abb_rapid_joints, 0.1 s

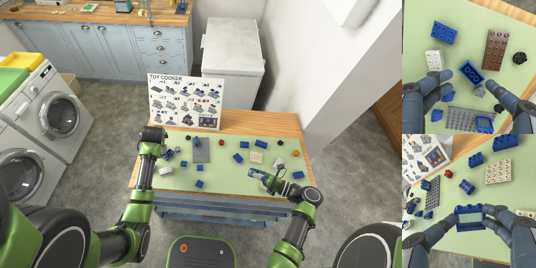R joints 32 -15 102 79 -95 51, 450 -213 106, 61 43 -66, 6 -86 -50, 36, tips 0 -25 145, 12 28 147, -12 28 147. L joints 0 1 105 -9 -66 -166, 535 237 107, 0 0 -100, 97 23 0, 50, tips 0 34 146, 12 -33 147, -12 -33 146. Torso joints 788. Base. Camera 104 6 902, 56 5 -83, 9 -100 0
T_ROB_R: MoveAbsJ [32.3,-15.0,101.5,78.9,-95.5,50.9], vmax, fine, tool0;
T_ROB_R: g_MoveTo 36.0;
T_ROB_R: Set_thumb [0.0,-24.8,144.8];
T_ROB_R: Set_index [11.5,28.4,147.0];
T_ROB_R: Set_middle [-11.5,28.2,146.7];
T_ROB_L: MoveAbsJ [0.1,1.0,104.6,-9.1,-66.4,-166.1], vmax, fine, tool0;
T_ROB_L: g_MoveTo 50.1;
T_ROB_L: Set_thumb [0.0,34.3,145.6];
T_ROB_L: Set_index [11.5,-33.1,146.6];
T_ROB_L: Set_middle [-11.5,-32.7,146.5];
Set_torso [787.5];
Set_base [0.0,0.0,0.0];

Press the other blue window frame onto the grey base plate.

T_ROB_R: MoveAbsJ [30.8,-16.1,98.9,80.5,-98.0,37.4], vmax, fine, tool0;
T_ROB_R: g_MoveTo 21.0;
T_ROB_R: Set_thumb [0.0,-13.4,141.6];
T_ROB_R: Set_index [11.5,18.6,144.9];
T_ROB_R: Set_middle [-11.5,18.3,144.5];
T_ROB_L: g_MoveTo 50.0;
T_ROB_L: Set_thumb [0.0,34.2,145.0];
T_ROB_L: Set_index [11.5,-33.3,146.5];
T_ROB_L: Set_middle [-11.5,-32.8,146.4];
